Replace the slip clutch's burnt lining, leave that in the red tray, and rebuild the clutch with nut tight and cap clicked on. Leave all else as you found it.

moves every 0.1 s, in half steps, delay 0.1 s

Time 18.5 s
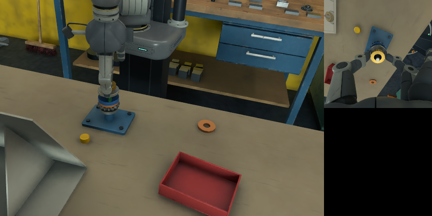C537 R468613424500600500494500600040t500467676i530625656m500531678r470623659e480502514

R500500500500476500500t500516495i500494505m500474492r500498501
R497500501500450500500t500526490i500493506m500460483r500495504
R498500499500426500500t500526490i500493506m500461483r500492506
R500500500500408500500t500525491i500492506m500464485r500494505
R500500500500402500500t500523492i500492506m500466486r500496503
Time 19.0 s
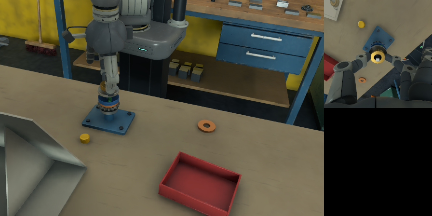C537 R468613424500600500452500587035t500469675i530618663m500528677r470612668e479502513

R500500500500402500500t500521493i500492506m500468488r500498501
R500500500500400500500i500492505m500469488
R500500500500400500500t500520494i500492505m500470489
R500500500500402500500i500493504r500496503
R500500500500402500500i500493504r500494503
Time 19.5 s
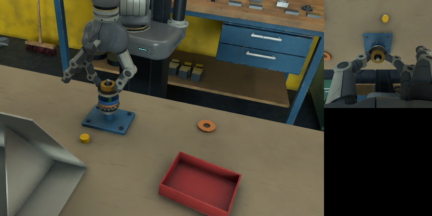C537 R469613424500600500401500511035t500469675i530605671m500528677r470608670e476502514

R499502502500400500500m500471489r500496502
R499502502501400498500t500519494i500496502r500501499
R499500502501402498500
R499500502500402500500i500497501m500472490
R499500502500400500500
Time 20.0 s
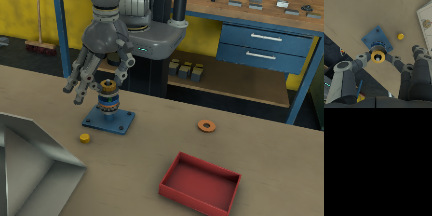C537 R469613424500600500434500425035t500469675i530599675m500528677r470602674e474502514

R499500502500400500500i500497501
R499500502500400500500
R499500502500402500500
R498500499502402501500
R498500499502402501500t500517494i500499500m500472490
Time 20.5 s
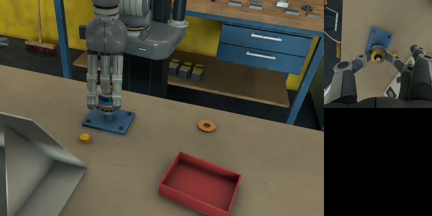C537 R469613425500600499523500403035t500469675i530595676m500528678r470603674e472502514

R498500499500400500500
R498500499500400500500m500473490
R498502499500402500500
R500500500500400500500
R500500500502400501500
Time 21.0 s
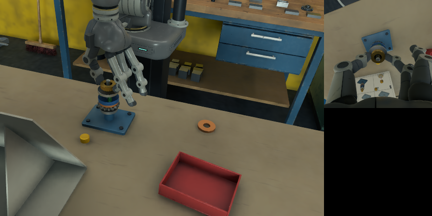C537 R469613425500600499593499462036t500469675i530594676m500528677r470603674e469502514

R500500500502402501500t500518494m500471489
R498500499500402500500
R498500499500414500500
R499502497499434502500
R499502497499462502500
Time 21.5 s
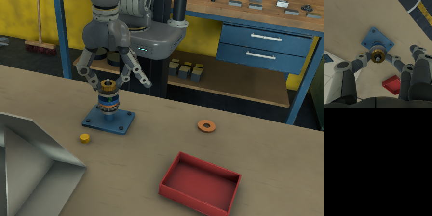C537 R469613425500600500588500547035t500469675i530594676m500528677r470603674e467502514

R500500500500486500500
hold
hold
Rt500516495m500475491
R499502497500504500500t500507498m500489497r500502499
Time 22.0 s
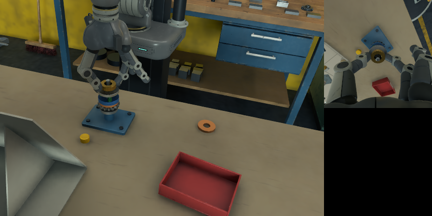C537 R468613425500600500582500557036t500469675i530594676m500528677r470603674e467502514

R498502499500506500500t500499500m500501500r500501500
R500502500499506502500t500498500m500501500
R500500500499512502500t500497500m500502500
R499496502500526500500t500496500m500503500r500499501
R499496502500556500500t500493500i500513494m500507500r500509494
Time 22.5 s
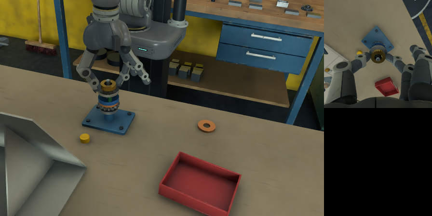C537 R468612425500600500589500546042t500466675i530594676m500532678r470603673e467502514

R500500500500584500500i500520489r500511492
R500500500500598500500i500520488m500504500r500516488
R500500500500600500500i500516489m500501500
R500500500500600500500i500511491r500510492
R502500501500600500500i500507494r500505496
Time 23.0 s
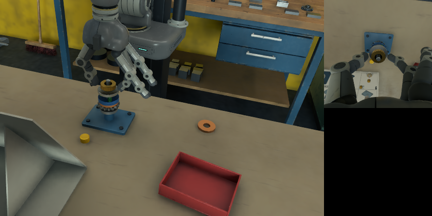C537 R469612425500600500592500460053t500461675i530620661m500538678r470616664e469502514

R500500500500600500500i500504496r500505496
R500500500500600500500
R500500500500600500500r500505496
R500500500500600500500r500505495
R500498500500598500500i500501500
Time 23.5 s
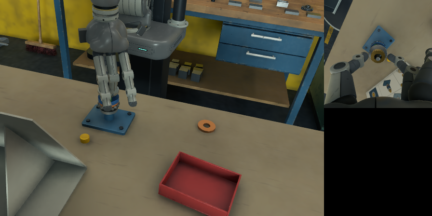C537 R469612424500600500519500402054t500461675i530624657m500538678r470621660e472502514

R500498500500600500500r500504496
R499500502499600502500r500503497
R500500500499598502500r500503497
R502500501500600500500
R500500500500600500500r500503497
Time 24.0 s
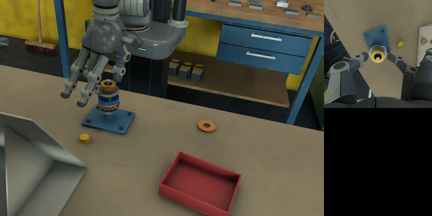C537 R469612424500600501430500428054t500461675i530625657m500538678r470619662e474502514

R500500500498600499500r500503497
R500500500498600499500r500503497
R500500500500600500500r500503497
R500500500500600500500r500504496
R502500501500598500500
